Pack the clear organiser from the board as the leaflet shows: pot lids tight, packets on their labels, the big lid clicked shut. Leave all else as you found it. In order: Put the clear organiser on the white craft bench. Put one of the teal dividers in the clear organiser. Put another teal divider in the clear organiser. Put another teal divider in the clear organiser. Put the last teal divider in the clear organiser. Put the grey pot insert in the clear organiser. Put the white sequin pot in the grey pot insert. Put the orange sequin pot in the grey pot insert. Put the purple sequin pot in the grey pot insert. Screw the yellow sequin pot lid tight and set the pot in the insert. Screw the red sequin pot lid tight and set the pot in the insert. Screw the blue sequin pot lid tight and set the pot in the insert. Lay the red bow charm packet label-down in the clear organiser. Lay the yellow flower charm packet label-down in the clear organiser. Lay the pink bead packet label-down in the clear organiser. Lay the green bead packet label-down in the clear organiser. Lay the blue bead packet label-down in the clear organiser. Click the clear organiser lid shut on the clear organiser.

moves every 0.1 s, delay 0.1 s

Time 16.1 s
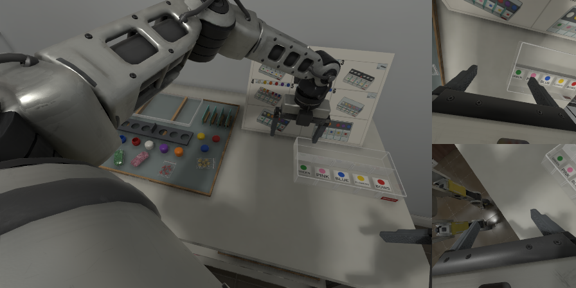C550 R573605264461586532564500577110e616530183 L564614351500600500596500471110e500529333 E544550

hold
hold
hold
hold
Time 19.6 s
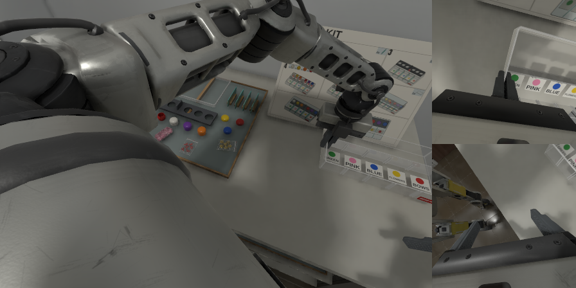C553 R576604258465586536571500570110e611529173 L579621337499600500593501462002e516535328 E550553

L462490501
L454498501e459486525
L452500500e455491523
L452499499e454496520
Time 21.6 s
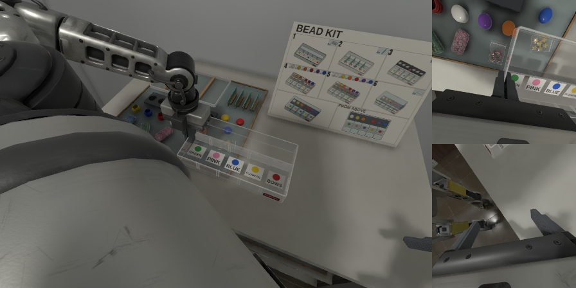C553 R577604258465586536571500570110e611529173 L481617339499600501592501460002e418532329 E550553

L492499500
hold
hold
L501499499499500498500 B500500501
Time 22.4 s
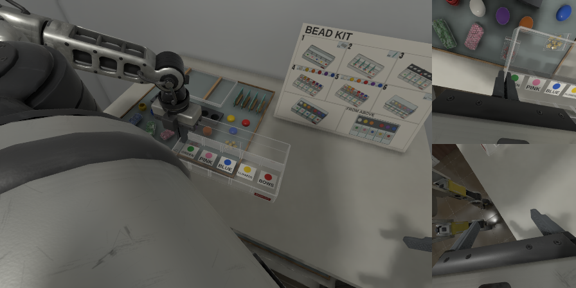C553 R576604258465586536571500570110e610529171 L477617339499600500592501460002e415532326 E550553

B500500563
B500500564
B500500559
B500500548
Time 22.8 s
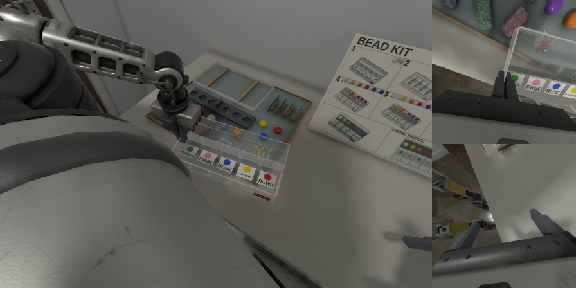C553 R576604258465586536571500570110e611529173 L477617339500600500592501460002e413532325 E550553

B500500533
B500500515
R501500499 L502499500
hold
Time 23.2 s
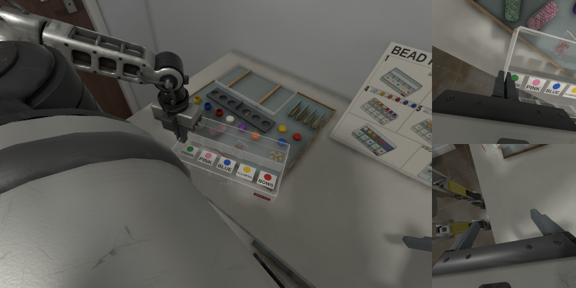C553 R576604258465587536571500570110e611529173 L477617339500600500592500460002e413532325 E550553

hold
hold
L491499506500502499500
L481499513500505499500
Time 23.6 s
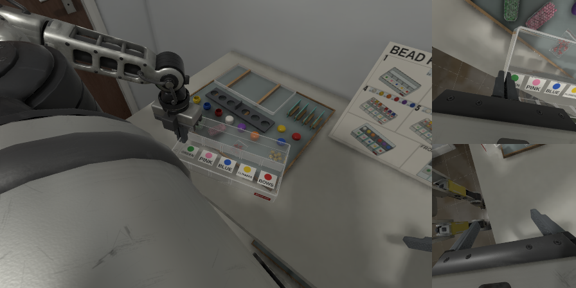C553 R577604258465586536571500570110e611529173 L477617340499600500592501460002e413532325 E550553

L472499519499508498500
L467499524500509499500
L464499525501509499500e486501480
L465499525501509499500e490503484
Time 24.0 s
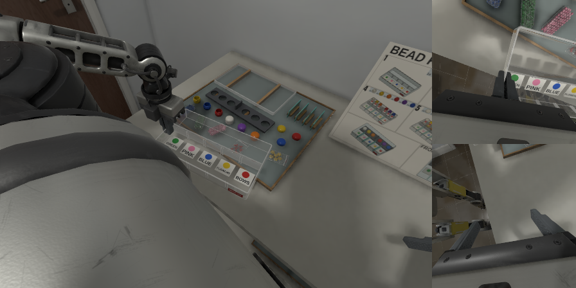C553 R577604258465586536571500570110e611529173 L464617349499600500586500449002e407532318 E550553

L465499524500510499500e492502487
L466500524500510499500e495499492
L470506521500509499500e499502497
L476513518500507499500
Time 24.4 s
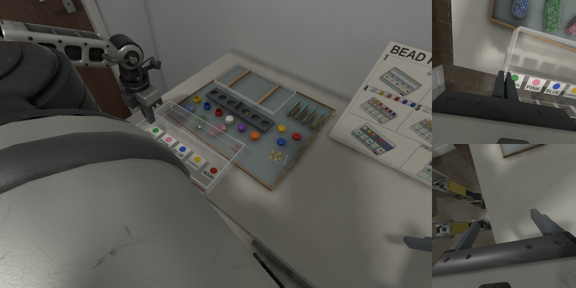C553 R577603258465586536571500570110e611529173 L449617359500600500577500437002e403531312 E550553

L485517511500504499500
L494517503
L499510500
hold
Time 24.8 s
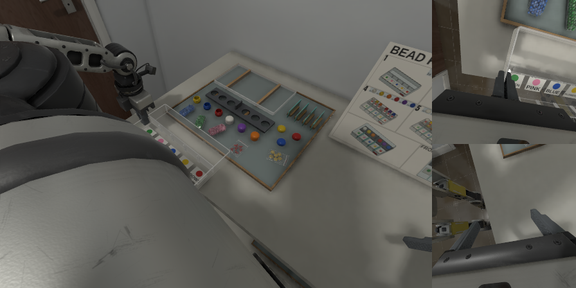C553 R577604258465586536571500570110e611529173 L443625363500600501574501433002e405532314 E550553

L501499499
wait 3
L501499499
L502499499
L502499499499501499500
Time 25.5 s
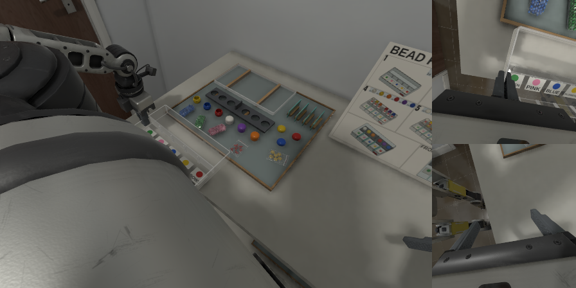C553 R577604258465586536571500570110e611529173 L444625363500600501574501433002e405532315 E550553

hold
hold
L501506502
L501513503
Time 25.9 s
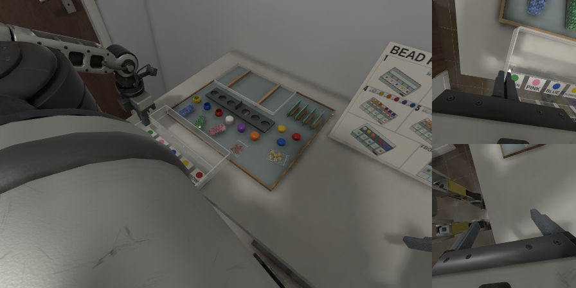C553 R577604258465586536571500570110e611529173 L444625363500600501573501432002e405532315 E550553

L501514502
L501511500
L500508499
L500506500499501499500
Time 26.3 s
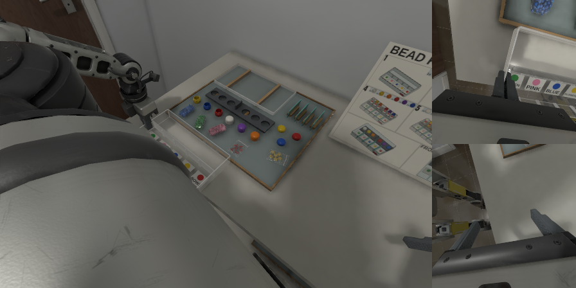C553 R577604258465586536571500570110e611529173 L444631364500600501574501432002e408532319 E550553

L500503500
L500501500
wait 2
L500499500499500499500
hold
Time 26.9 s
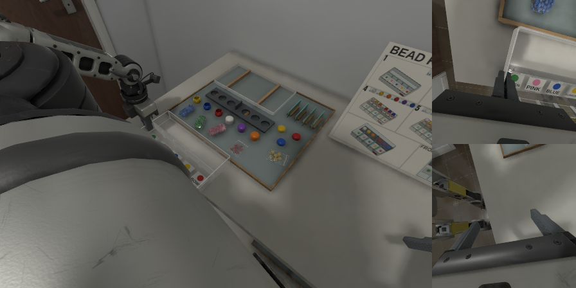C553 R577604258465586536571500570110e611529173 L444632364500600500573500432002e409532320 E550553

hold
hold
L501500500500500500516
hold
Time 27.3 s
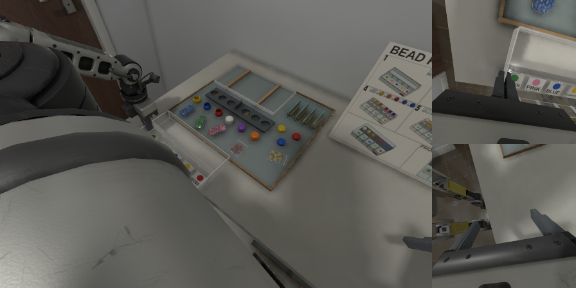C553 R577604258465586536571500570110e611529173 L444632364500600500573500432002e409532320 E550553

hold
hold
hold
L500493499
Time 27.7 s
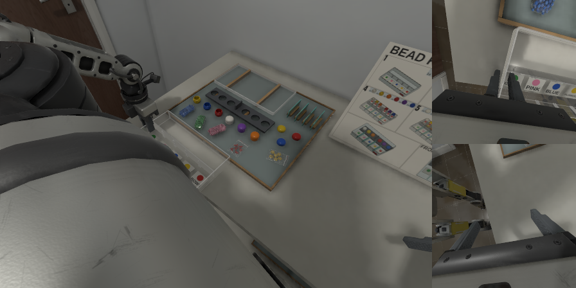C553 R577604258465586536571500570110e611529173 L444632364500600500573500432018e409532320 E550553

L500484499501500501500
L506478501
L516478503501500499500
L531483506502500498500
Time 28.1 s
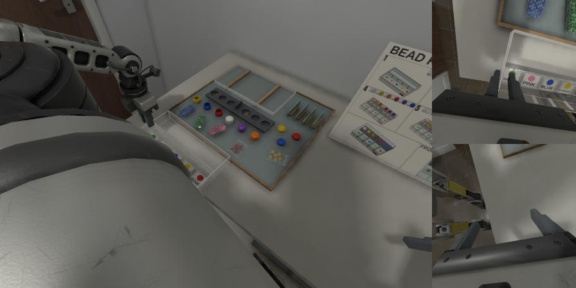C553 R577604258465586536571500570110e611529173 L445626364499600501573501432018e407532318 E550553

L543490508503500497500
L552495510503500497500
L554498511504500497500
L555499511504500496500
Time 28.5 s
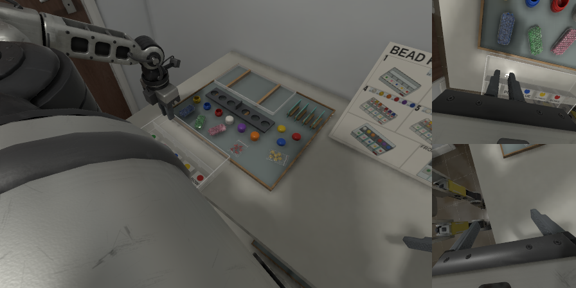C553 R577604258465586536571500570110e611529173 L462621367503600504573501432018e412531324 E550553

L555499510504500496500
L555498510504500496500
L554498511504500496500e536498525
L555499511504500496500
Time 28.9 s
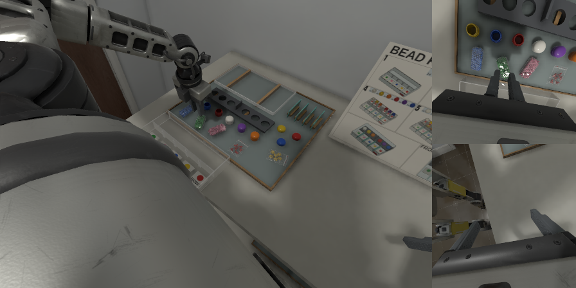C553 R577604258465586536571500570110e611529173 L489621372509599511573501432018e426532336 E550553

L555498511504500496500
L554499510503500496500
L555499511504500496500
L555499511504500497500e545500511
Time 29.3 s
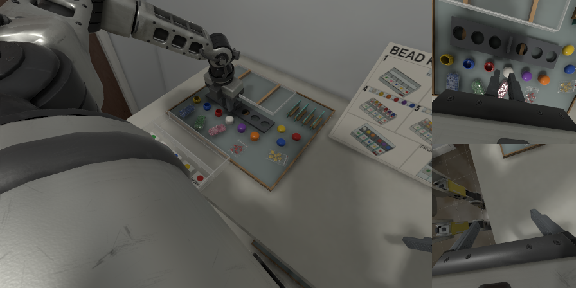C553 R577604258465586536571500570110e611529173 L513621377515598516573500432018e444532344 E550553

L555498511504500496500e546502508
L555498511504500496500e545502504
L555499510504500496500
L555499511505500496500
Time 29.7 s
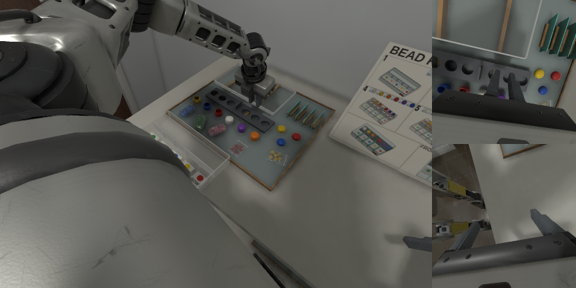C553 R577604258465586536571500570110e611529173 L537620381520596522573500432018e464533348 E550553

L553499511504500496500
L551500510504500496500
L549501510504500497500
L541504508504500498500
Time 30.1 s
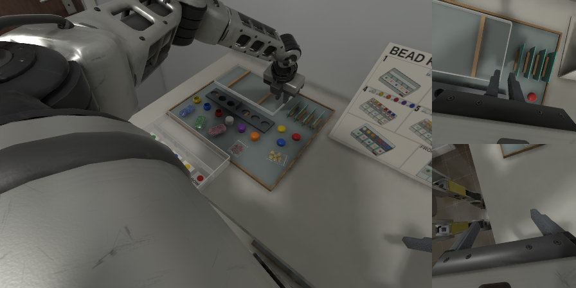C553 R577604258465587536571500570110e611529173 L560620386525593527573500432018e484537345 E550553

L530507506503500498500
L516506505
hold
hold
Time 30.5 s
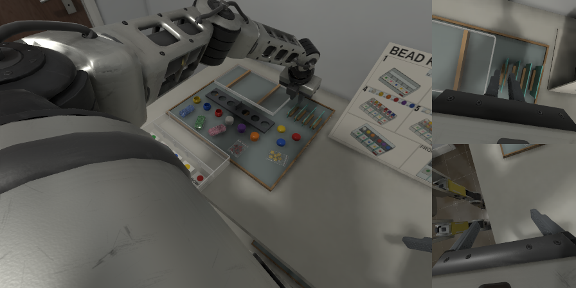C553 R576604258465586536571500570110e611529173 L571622388527592530574500432018e498543339 E550553

L499500500
hold
L500505499
L501511496
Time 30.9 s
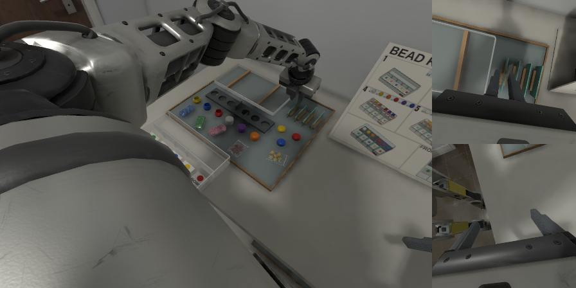C553 R577604258465586536571500570110e611529173 L571623388527591530573500432018e498543339 E550553

L502516496
L501517498
L500516499
L500512500
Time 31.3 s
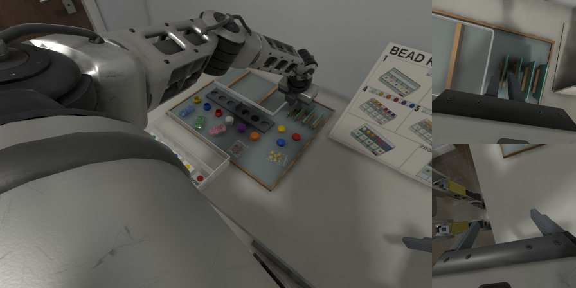C553 R576604258465586536571500570110e611529173 L572629386527592530574500432018e500547337 E550553

L500507500
hold
hold
hold
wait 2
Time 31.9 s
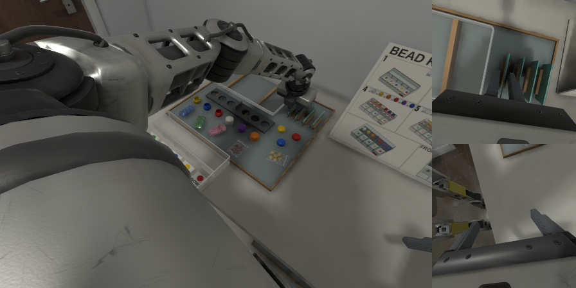C553 R577604258465586536571500570110e611529173 L572632386527592530573500432018e502550336 E550553

L499500501
hold
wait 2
L500500500500500499481
hold
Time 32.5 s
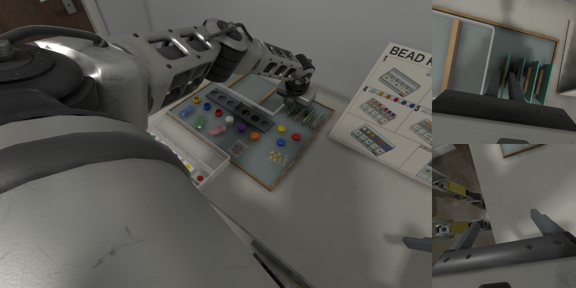C553 R577604258465586536571500570110e611529173 L571632387527592530573500432018e502550336 E550553

hold
hold
L500497500
L499489500
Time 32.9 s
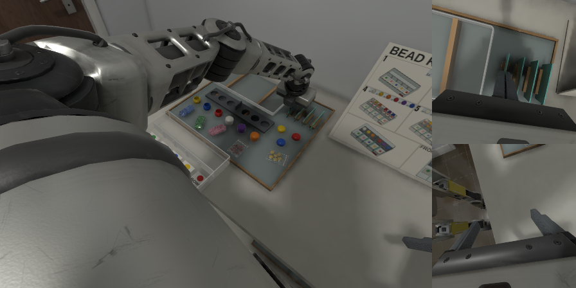C553 R577604258465586536571500570110e611529173 L571632387528591530573500432001e501550336 E550553

L497480499
L488475497
L477476493
L464483489
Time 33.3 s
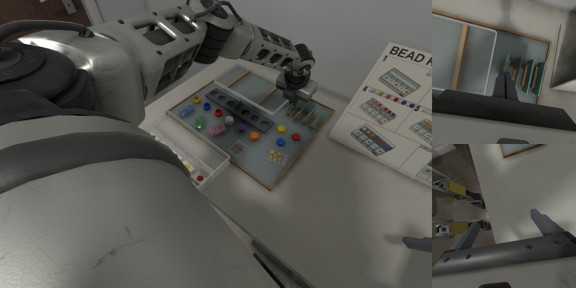C553 R576604258465586536571500570110e611529173 L569625386528591530573500432001e495543341 E550553

L454490485e451475515
L449495483499500501500e451481511
L449498482
L447500482
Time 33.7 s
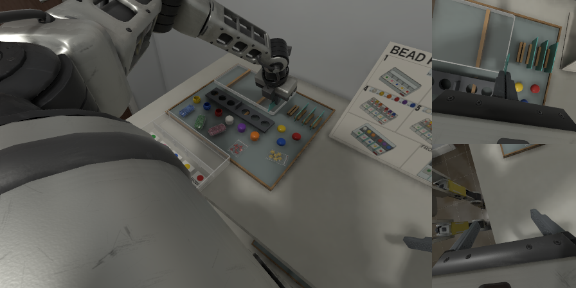C553 R577603258465586536571500570110e611529173 L549617380528591530574500432001e475532347 E550553

L447500483
L447501483
L447501482
L447501482
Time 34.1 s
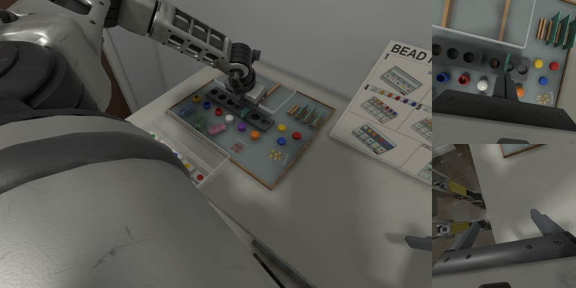C553 R577603258465586536571500570110e611529172 L526617372528591530573500432001e452530346 E550553

L447501483
L447501483
L447500483e451499470
L448500483e454497466
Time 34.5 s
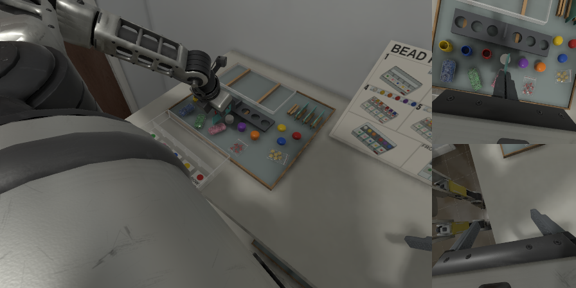C553 R577603258465586536571500570110e611529172 L503617365528591530573500432001e429532337 E550553

L448501483
L447501483
L448500484
L449500484
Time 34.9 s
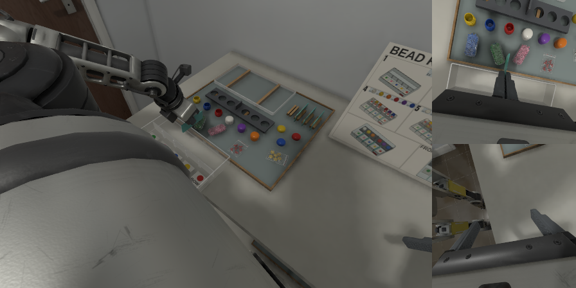C553 R577604258465586536571500570110e611529173 L479618358527591530573500432001e409531320 E550553

L450501484
L452503485
L456504487
L466507489e493488479
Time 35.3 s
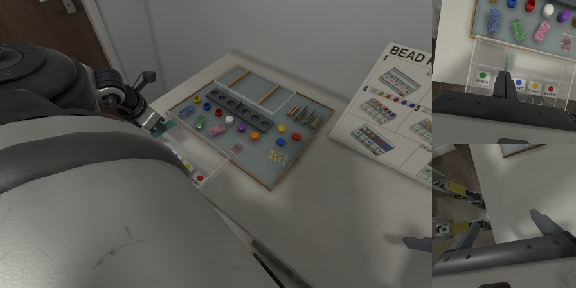C553 R577604258465586536571500570110e611529173 L458619351527591530573500432001e398525302 E550553

L478508493
L489505497
hold
hold
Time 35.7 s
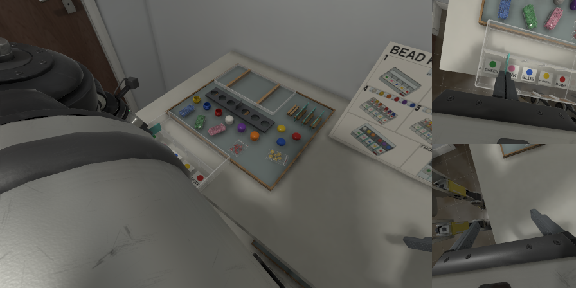C553 R577604258465586536571500570110e611529173 L450621348527591530573500432001e396521297 E550553

L500504502
L500507504
L500509503
L500510501
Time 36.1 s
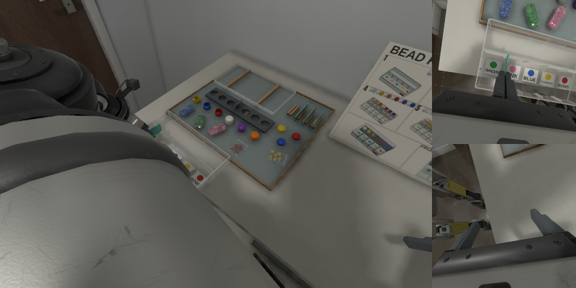C553 R577604258465586536571500570110e611529173 L450623349527592530573500432001e397522298 E550553

L500512500
L500513500
L500513500
L500512500
